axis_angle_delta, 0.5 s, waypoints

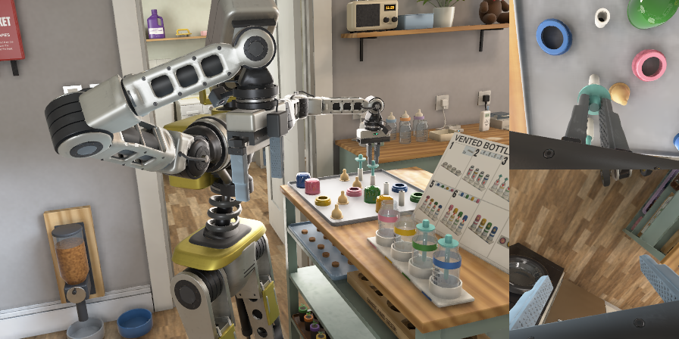R 304 -353 367, 0 0 -100, 0 100 0, 110. L 212 690 112, 0 0 -100, -81 -59 0, 14. Base. Camera 647 -977 598, -47 83 -28, 88 48 -6

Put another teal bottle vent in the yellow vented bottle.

left position: 0.2 -0.2 4.1; gripper: 0.0
base: 0.0 0.0 0.0
